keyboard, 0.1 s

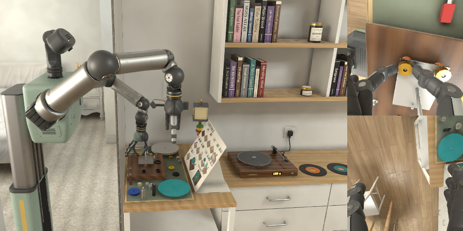R 8 501 1278, 0 100 0, -3 0 100, 126, tips 0 -75 145, 23 74 147, 0 74 147, -23 74 147. L -188 877 1883, -5 100 -1, 98 5 21, 20, tips 0 20 145, 23 -83 143, 0 -18 146, -23 -85 142. Base. Camera 954, 1 32 95, 100 -2 0

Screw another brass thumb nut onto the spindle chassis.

L> e12 x14 thumb 0 2 0 index 0 2 1 middle 0 -2 0 ring 0 1 1
